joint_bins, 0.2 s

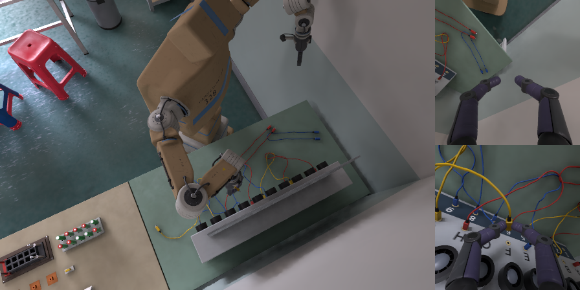R joints 100 48 -112 130 -76 -18 92, 344 -309 961, 22 -6 -97, 21 98 -1, 6, tips 0 -9 145, 0 14 145. L joints 147 39 -123 122 -74 27 91, 364 299 1172, 20 6 -98, -26 97 0, 24, tips 0 21 146, 0 -20 146. Torso joints 576. Base. Camera 357 -555 2144, -14 31 -94, 90 43 1

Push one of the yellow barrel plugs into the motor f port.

138 102 112 119 135 129 172 0 128 128 128 128 128 128 128 128 128 129 128 127 129 50 128 128 128 128 128 128 129 128 128 128
